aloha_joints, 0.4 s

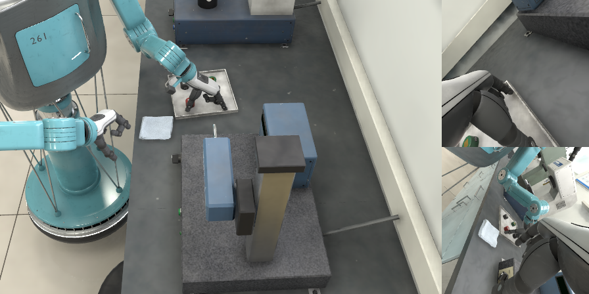R joints 84 42 -88 93 126 -52 -88, 481 -72 153, 20 33 -92, -41 88 23, 53, tips 15 0 124, 15 93 125, 6 44 74. L joints 17 13 -18 112 -18 -99 57, 470 266 18, 0 1 -100, -71 -71 -1, 72, tips 15 12 123, 15 -106 124, 6 -43 74. Torso joints 304. Camera 1160 -496 1035, -41 50 -76, 75 66 3
[0.292, 0.221, -0.308, 1.949, -0.319, -1.722, 0.998, 0.75, 0.015, 0.012, 0.123, 0.015, -0.106, 0.124, 0.006, -0.043, 0.074, 1.466, 0.734, -1.527, 1.620, 2.206, -0.900, -1.529, 0.56, 0.015, 0.000, 0.124, 0.015, 0.093, 0.125, 0.006, 0.044, 0.074, 0.304]

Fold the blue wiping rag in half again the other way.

[0.310, 0.234, -0.332, 1.938, -0.303, -1.728, 1.024, 0.75, 0.015, 0.012, 0.123, 0.016, -0.105, 0.124, 0.006, -0.043, 0.073, 1.467, 0.734, -1.527, 1.620, 2.207, -0.901, -1.529, 0.55, 0.015, 0.000, 0.124, 0.016, 0.093, 0.126, 0.006, 0.044, 0.074, 0.304]
